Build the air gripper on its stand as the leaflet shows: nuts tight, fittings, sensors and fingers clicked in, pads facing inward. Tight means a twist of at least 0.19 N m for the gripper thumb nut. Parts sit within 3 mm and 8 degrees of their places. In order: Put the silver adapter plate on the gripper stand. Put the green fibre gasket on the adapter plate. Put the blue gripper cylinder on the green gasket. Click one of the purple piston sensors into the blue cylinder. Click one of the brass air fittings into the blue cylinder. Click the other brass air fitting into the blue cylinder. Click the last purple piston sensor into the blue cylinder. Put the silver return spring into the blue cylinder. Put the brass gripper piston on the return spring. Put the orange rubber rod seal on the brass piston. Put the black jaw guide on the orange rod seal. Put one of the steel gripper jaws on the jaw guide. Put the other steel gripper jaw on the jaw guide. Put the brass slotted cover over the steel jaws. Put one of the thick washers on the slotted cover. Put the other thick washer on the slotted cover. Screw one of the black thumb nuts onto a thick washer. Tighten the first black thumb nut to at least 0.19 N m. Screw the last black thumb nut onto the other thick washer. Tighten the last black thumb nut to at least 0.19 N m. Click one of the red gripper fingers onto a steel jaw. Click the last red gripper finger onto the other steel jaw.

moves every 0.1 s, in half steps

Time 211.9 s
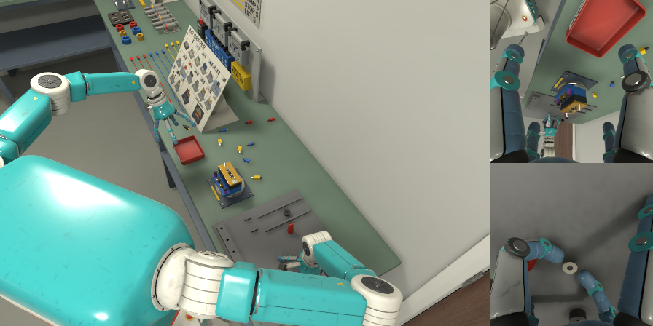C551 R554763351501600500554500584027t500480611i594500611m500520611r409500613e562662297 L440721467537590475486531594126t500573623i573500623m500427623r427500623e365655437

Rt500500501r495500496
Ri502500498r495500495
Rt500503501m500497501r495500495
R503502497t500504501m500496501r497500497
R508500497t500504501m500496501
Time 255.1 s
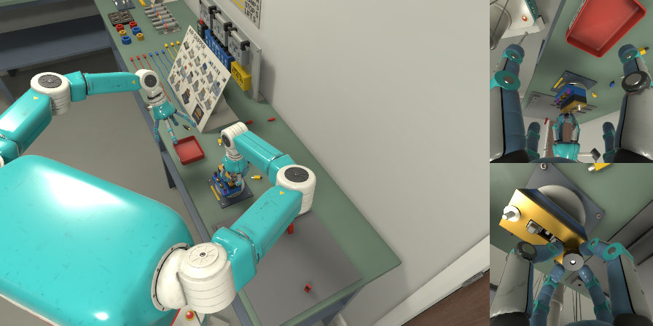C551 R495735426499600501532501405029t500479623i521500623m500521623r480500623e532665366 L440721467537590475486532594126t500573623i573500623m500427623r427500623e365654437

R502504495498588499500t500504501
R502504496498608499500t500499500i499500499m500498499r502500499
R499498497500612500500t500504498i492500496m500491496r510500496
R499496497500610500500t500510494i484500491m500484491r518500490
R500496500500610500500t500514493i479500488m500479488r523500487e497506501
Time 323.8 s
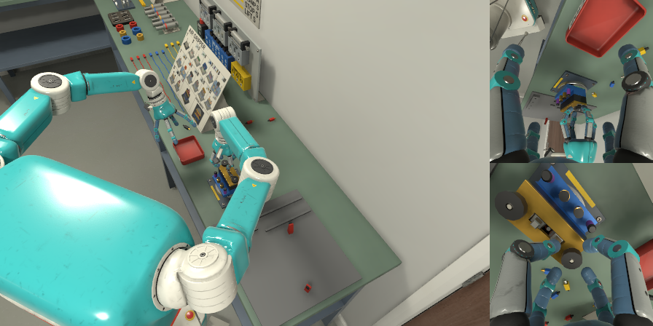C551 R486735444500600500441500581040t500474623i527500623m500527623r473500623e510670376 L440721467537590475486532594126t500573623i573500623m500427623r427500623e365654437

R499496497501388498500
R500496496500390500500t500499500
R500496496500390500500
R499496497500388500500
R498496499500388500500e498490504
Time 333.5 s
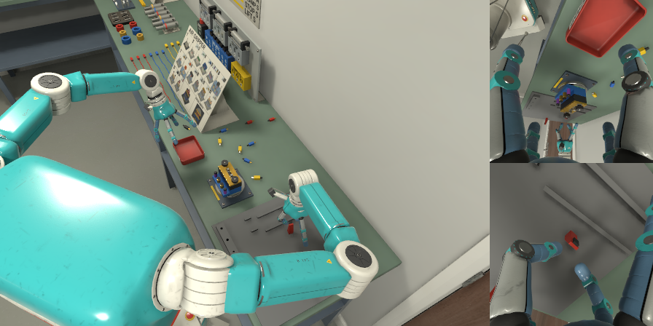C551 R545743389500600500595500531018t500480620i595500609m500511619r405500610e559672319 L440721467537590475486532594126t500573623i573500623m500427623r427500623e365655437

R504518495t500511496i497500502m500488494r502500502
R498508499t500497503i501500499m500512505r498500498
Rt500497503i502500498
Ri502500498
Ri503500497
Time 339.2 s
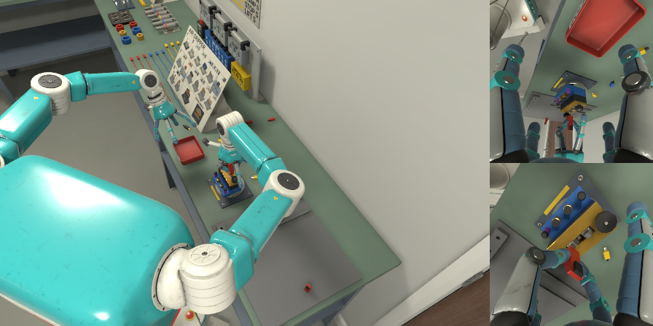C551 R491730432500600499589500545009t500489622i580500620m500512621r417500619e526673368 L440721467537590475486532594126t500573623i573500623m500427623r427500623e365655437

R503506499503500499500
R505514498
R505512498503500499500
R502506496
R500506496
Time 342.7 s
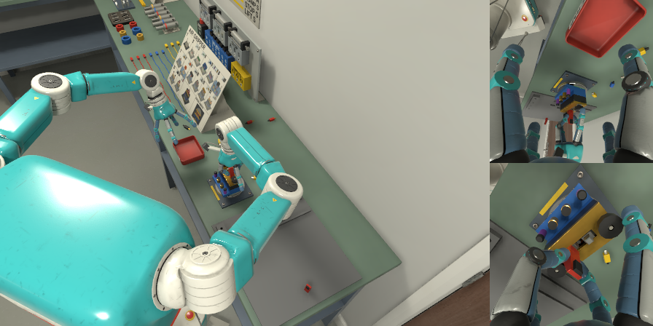C551 R492734432502600500589498546010t500489622i576500622m500512622r417500619e525675368 L440721467537590475486532594126t500573623i573500623m500427623r427500623e365655437

hold
Rt500521485m500470476
Rt500516490m500476484r499500499
R498494499t500506497m500491496
R498496499t500499500m500501500r499500500
Rt500498500m500502500
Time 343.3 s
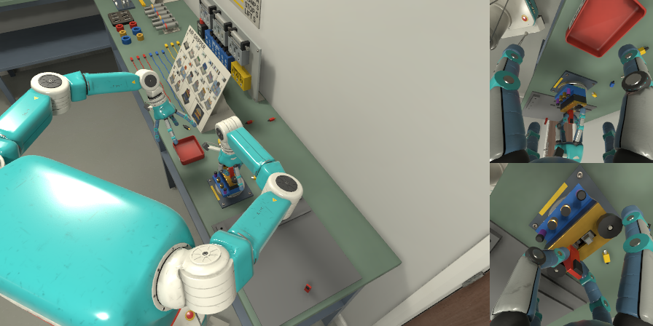C551 R492734432502600501589498546012t500487623i576500622m500513623r419500620e525675368 L440721467537590475486532594126t500573623i573500623m500427623r427500623e365654437

R499496497t500497499m500503499
R499488497
R499476497t500498500m500502500r500500501e505484502
R502462495m500501500
R508450488500504500500r501500500
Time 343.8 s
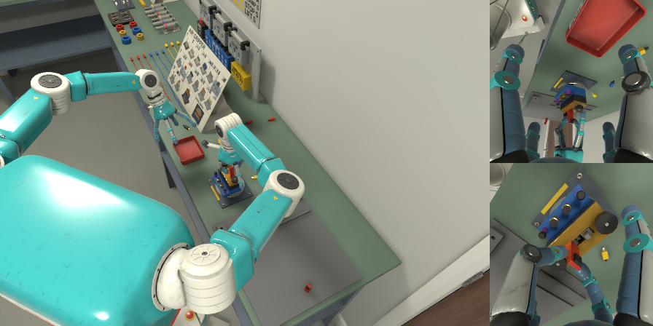C551 R492730432502600501589498546019t500484622i576500622m500516622r417500619e526672368 L440721467537590475486532594126t500573623i573500623m500427623r427500623e365654437

R517450472500510500500t500499500i508500496m500501500r495500497
R529458454500516500500t500498501i512500493m500502501r492500494
R544478430499524502500i512500493r492500494
R555496411499532502500i511500492r489500492
R563514403500536500500t500499500i510500493
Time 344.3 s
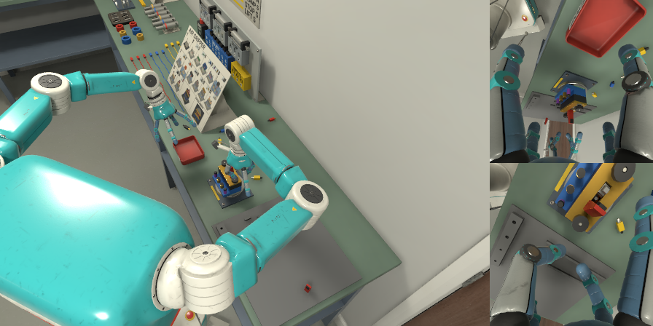C551 R501722417502600501596498529022t500482623i588500615m500518623r413500616e540671356 L440721467537590475486532594126t500573623i573500623m500427623r427500623e365655437

R567524403500536500500i507500494m500501500r493500495e568510406
R565530402499538502500i505500496e563506399
R564530401499538502500r497500497
R564528400500538500500r497500497
R567524399500538500500r497500497
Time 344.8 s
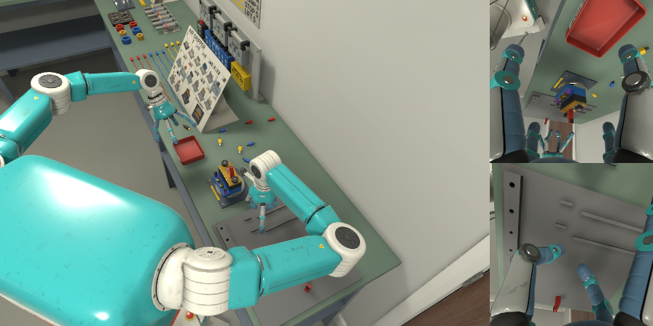C551 R519730390501600501600499494024t500482623i596500608m500519623r406500610e556673328 L440721467537590475486532594126t500573623i573500623m500427623r427500623e365654437

R565526398499536502500
R564528401499536502500
R564528401500538500500
R564526400500538500500
R565526398499538502500
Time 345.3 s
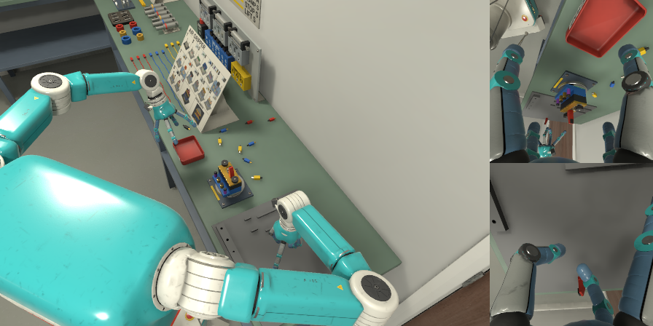C551 R537738363501600500591500459024t500482623i596500608m500519623r404500608e562665297 L440721467537590475486532594126t500573623i573500623m500427623r427500623e365655437

R566526400499536502500e498432416
R561524411500532500500e494436440
R556520424500528500500
R540512445500520500500
R523504464500514500500
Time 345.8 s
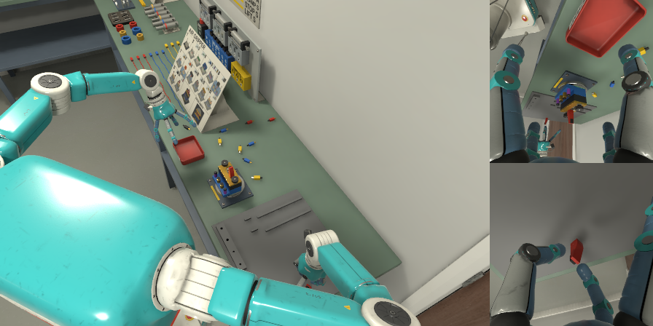C551 R552745341500600500576500436024t500482623i596500608m500519623r404500608e560650282 L440721467537590475486532594126t500573623i573500623m500427623r427500623e365655437

R510498483
R503498493
hold
hold
R502504496t500497500m500503500
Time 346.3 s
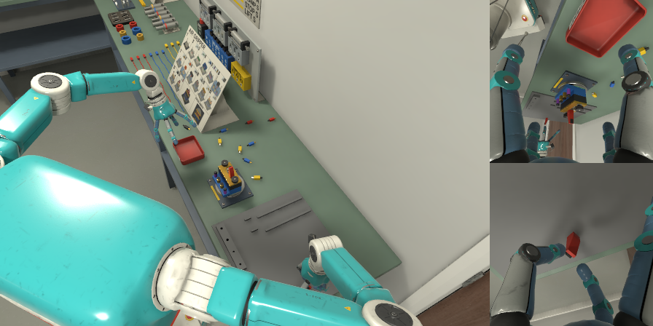C551 R553745339500600500575500433024t500482623i596500608m500519623r404500608e560648281 L440721467537590475486532594126t500573623i573500623m500427623r427500623e365655437

R504512495500502500500
R505526494
R505538494
R502538495
R499532497
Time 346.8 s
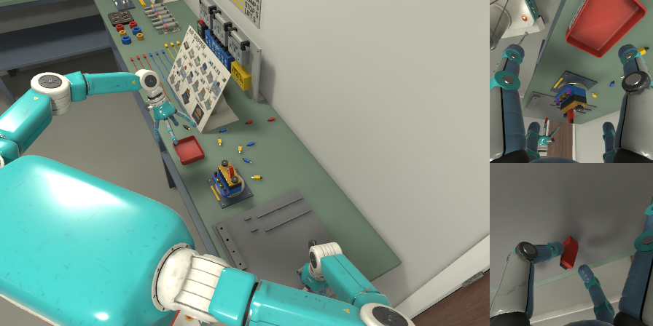C551 R555753338500600500574500433030t500479623i596500608m500521623r404500608e560654281 L440721467537590475486531594126t500573623i573500623m500427623r427500623e365655437

R498520499
R501508498
hold
hold
hold
Rt500508500m500492500
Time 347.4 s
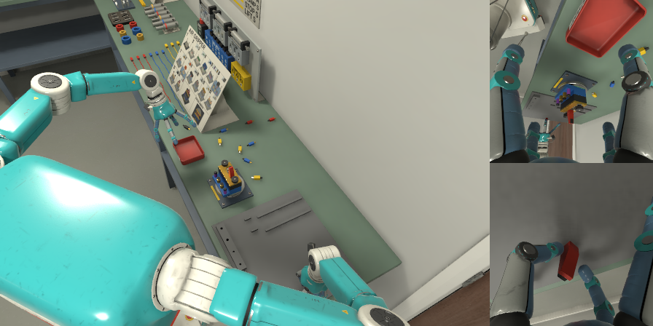C551 R555757338500600500574500433029t500479623i596500608m500521623r404500608e560657281 L440721467537590475486531594126t500573623i573500623m500427623r427500623e365655437

Rt500503499m500495498
Rt500512494i498500502m500482491r503500502
Rt500521487i496500504m500470480r504500504
Rt500525483i494500505m500467474r505500504
Ri494500505m500470477r505500504
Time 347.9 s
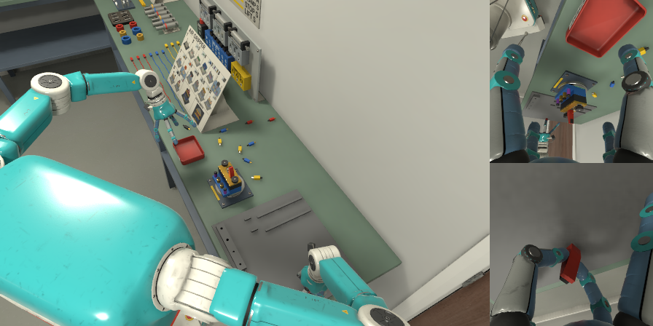C551 R555757338500600500574500433010t500487620i592500612m500510619r408500612e560657281 L440721467537590475486532594126t500573623i573500623m500427623r427500623e365655437

Ri495500504m500471477r505500504
Ri495500504r506500504
Ri495500503
Rr506500504
Ri498500501r506500503
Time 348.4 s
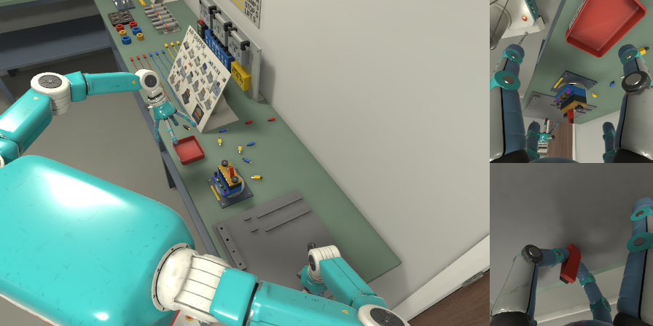C551 R555757338500600500574500433010t500487620i585500617m500510619r416500617e560657281 L440721467537590475486532594126t500573623i573500623m500427623r427500623e365655437

R500492500i495500503r506500503
R500484500i494500503r506500503
R500466500r505500503
R497444501
R490428513500496500500i496500502
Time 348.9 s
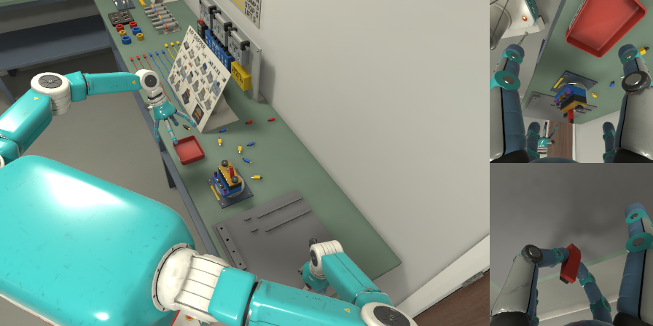C551 R555748338500600500574500433010t500487620i579500620m500510619r423500622e560652281 L440721467537590475486532594126t500573623i573500623m500427623r427500623e365655437

R478426530498488499500
R460434555500480500500
R444450582500472500500
R436462600500466500500
R433468606500462500500
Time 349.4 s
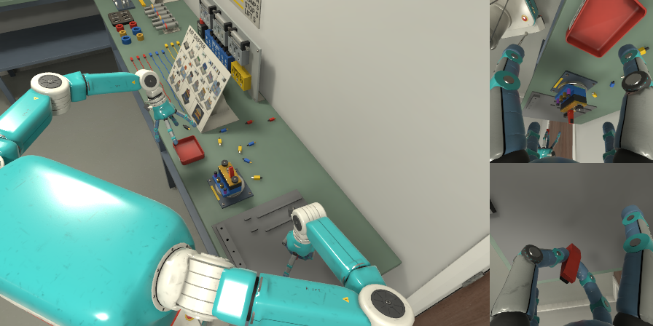C551 R542734359500600500588500453010t500487620i576500622m500510619r424500622e562656290 L440721467537590476486531594126t500573623i573500623m500427623r427500623e365655437

R433468606500462500500
R432470603500462500500e493550615
R428470603500462500500
R422472606500462500500
R422470607500462500500
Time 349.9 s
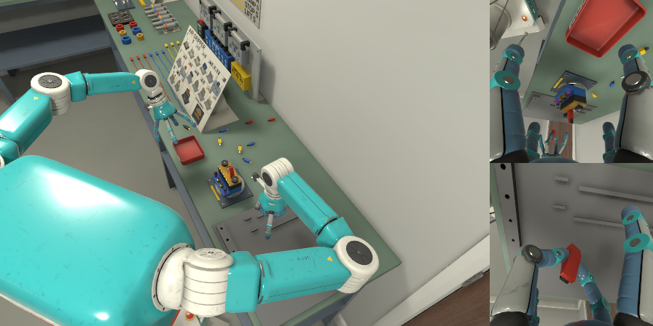C551 R522727388500600499599500488010t500487620i576500622m500510619r424500622e559671321 L440721467537590476486531594126t500573623i573500623m500427623r427500623e365655437

R425468609502460501500
R428466608502460501500
R430468609500462500500
R429470611502462501500
R429470606503462499500
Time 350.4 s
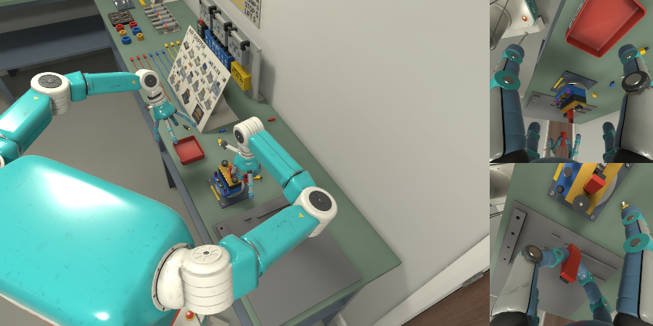C551 R503719419500600499597501524010t500487620i576500622m500510619r424500622e542671354 L440721467537590476486531594126t500573623i573500623m500427623r427500623e365654437

R435476598503464499500
R443486588502468501500
R458508569502476501500
R472534542501484498500
R485550519501492498500
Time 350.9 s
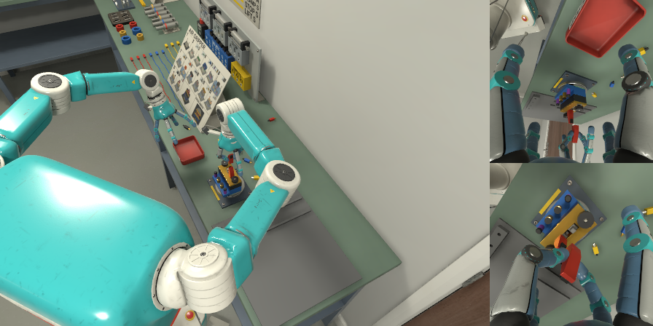C551 R491722438500600499589500546010t500487620i576500622m500510619r424500622e522668372 L440721467537590475486531594126t500573623i573500623m500427623r427500623e365654437

R491550505502496501500
R495540498e495516498
R497522497
R499508497
hold
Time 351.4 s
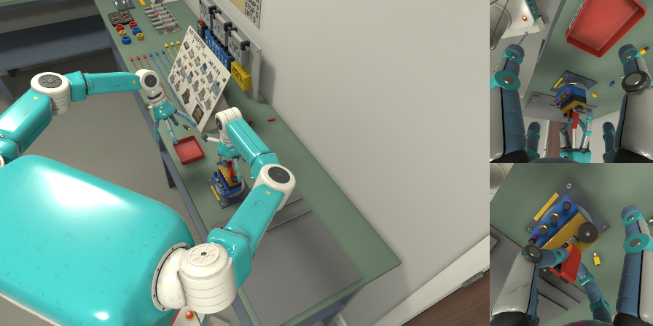C551 R490730438500600500588500547010t500487620i576500622m500510619r424500622e520672372 L440721467537590475486532594126t500573623i573500623m500427623r427500623e365654437

hold
hold
R496498498500504500500
R492500499499504502500
R493502497499502502500
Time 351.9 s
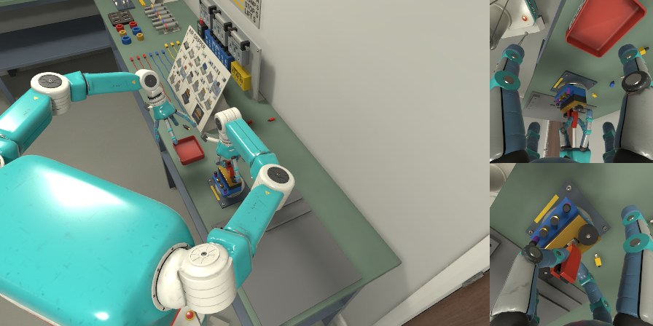C551 R489731438499600500589501546010t500487620i576500622m500510619r424500622e519672372 L440721467537590475486532594126t500573623i573500623m500427623r427500623e365654437

R495504496
R497504497
R499504497
R499502497
Rm500474479
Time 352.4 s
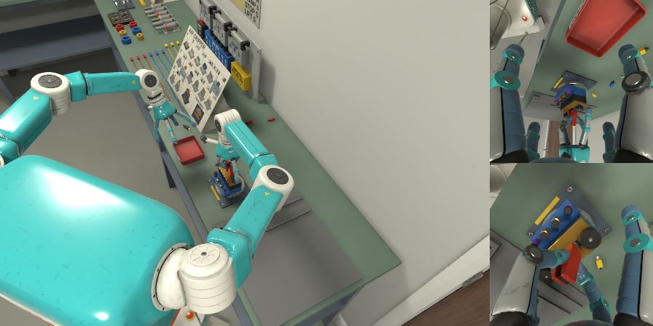C551 R489732437499600500589501545007t500489620i576500622m500509619r424500622e519673372 L440721467537590475486532594126t500573623i573500623m500427623r427500623e365654437

hold
hold
R501492498
R501484498
R501484498t500522484m500471477
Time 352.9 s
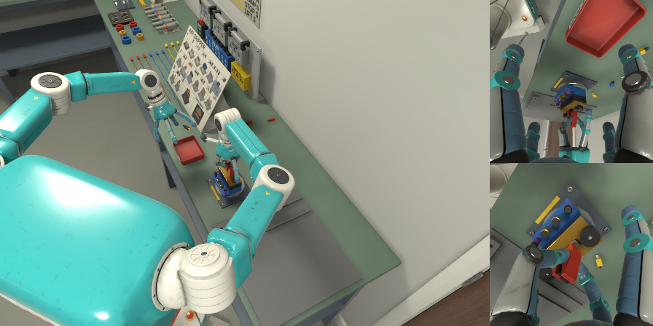C551 R489731437499600500589501545009t500488620i576500622m500510620r424500622e520672372 L440721467537590475486532594126t500573623i573500623m500427623r427500623e365654437

hold
hold
Rm500470475
hold
R499500502503500499500
R498502504503498497500
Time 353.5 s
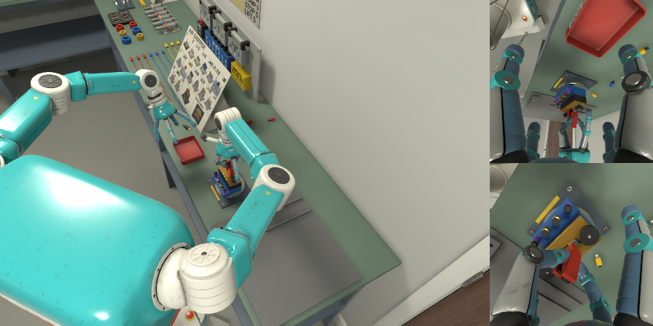C551 R489731438499600500589501545009t500488620i576500622m500511620r424500622e520672372 L440721467537590475486532594126t500573623i573500623m500427623r427500623e365654437

R499504502503498497500
R500504500
R501506498
R499506497
R498504499
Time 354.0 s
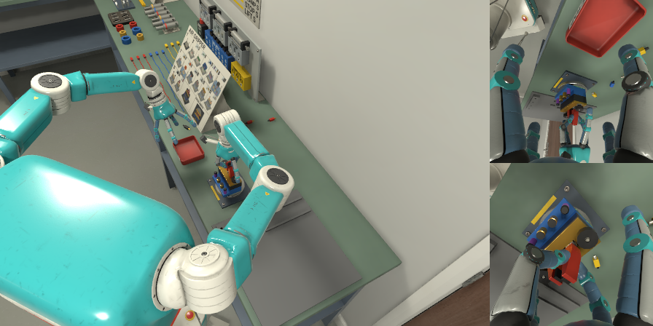C551 R489733438500600502589499546006t500490620i576500622m500509620r424500622e519673372 L440721467537590475486532594126t500573623i573500623m500427623r427500623e365654437

hold
hold
hold
R499506497m500470474
R499514497
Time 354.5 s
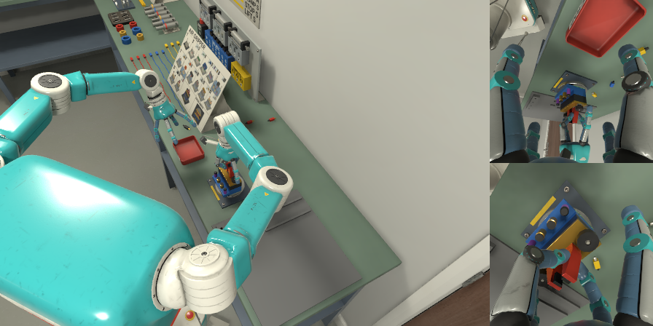C551 R489734438500600502589499546009t500489620i576500622m500511620r424500622e519674372 L440721467537590475486532594126t500573623i573500623m500427623r427500623e365654437

R499512497
hold
R500498500
R500492500
hold
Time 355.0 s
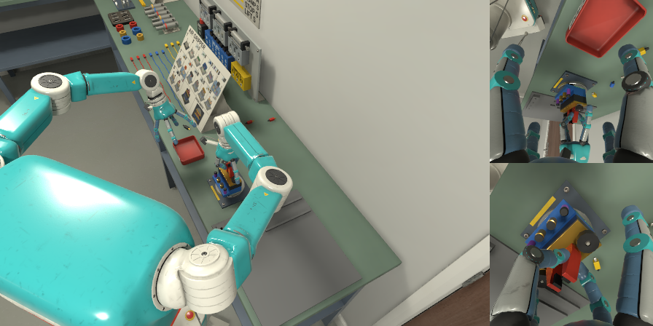C551 R489734439500600501589499546009t500488620i576500622m500511620r424500622e519674372 L440721467537590475486532594126t500573623i573500623m500427623r427500623e365655437

R499492497
hold
hold
R501492498
R501490498
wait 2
Rt500512493m500482489
Rt500501500m500499500
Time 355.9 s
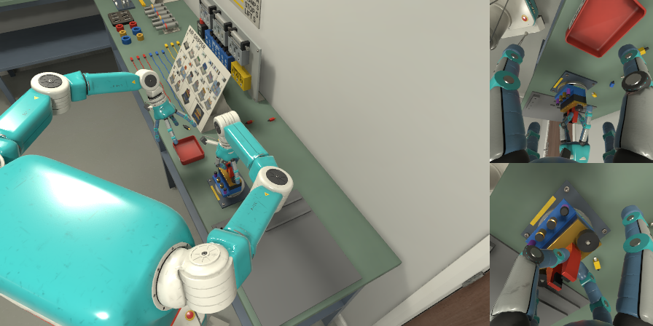C551 R489734438500600502589499546010t500488621i576500622m500511621r424500622e519674372 L440721467537590475486532594126t500573623i573500623m500427623r427500623e365654437

Rt500499500m500501500
Rt500499499m500501499
Rm500500499
Rt500501499
hold
R499496497
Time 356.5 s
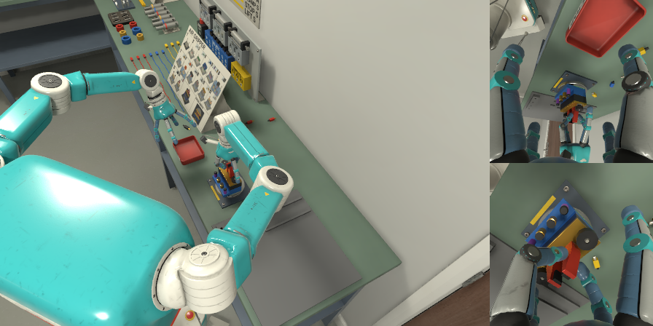C551 R489733439500600502589499546015t500485621i576500622m500513621r424500622e519673372 L440721467537590475486532594126t500573623i573500623m500427623r427500623e365654437

R499484497m500499499
R500462500
R500438500m500498499
R499418497t500502499
R500416496t500500501i506500497m500501501r494500497e513456506
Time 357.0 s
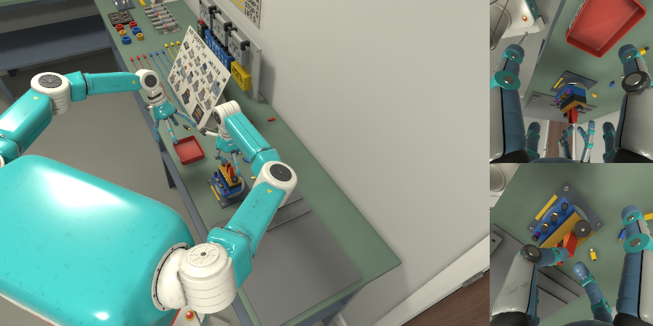C551 R489721439500600502589499546013t500486621i576500622m500512620r424500622e521668372 L440721467537590475486532594126t500573623i573500623m500427623r427500623e365654437

R499430497t500497502i512500494m500504502r488500493
R497456497t500496502i513500492m500505502r486500491
R497480497t500496501i510500493m500505502r487500491
Ri505500496r490500493
Ri505500496
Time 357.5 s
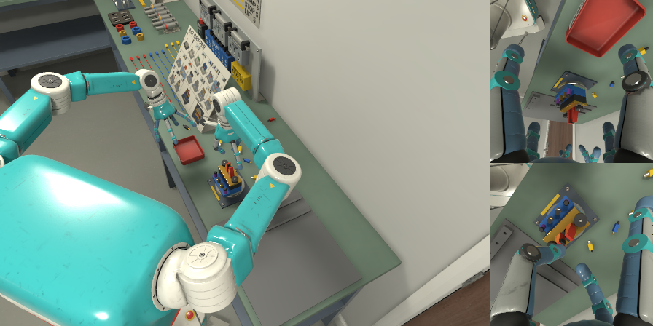C551 R489711438500600502589499546022t500482623i587500616m500517623r407500612e522663373 L440721467537590475486532594126t500573623i573500623m500427623r427500623e365654437

Rr497500497
Ri505500496
Rr499500499
hold
Ri503500497
Ri503500497
hold
Ri504500497
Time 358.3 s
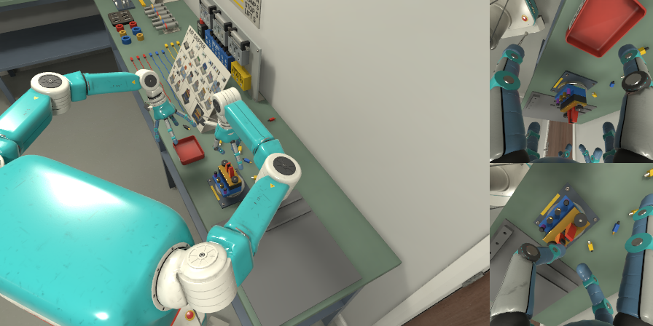C551 R489712438500600502589499546023t500482623i590500614m500518623r404500609e522663373 L440721467537590475486532594126t500573623i573500623m500427623r427500623e365654437

hold
Ri503500497
Ri503500497
Ri503500497
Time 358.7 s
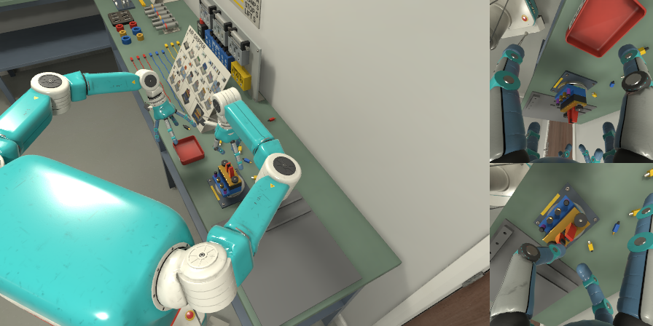C551 R489712438500600502589499546023t500482623i592500612m500518623r404500609e522663373 L440721467537590475486532594126t500573623i573500623m500427623r427500623e365654437

hold
hold
hold
Ri502500498
hold
hold
Ri505500496
done
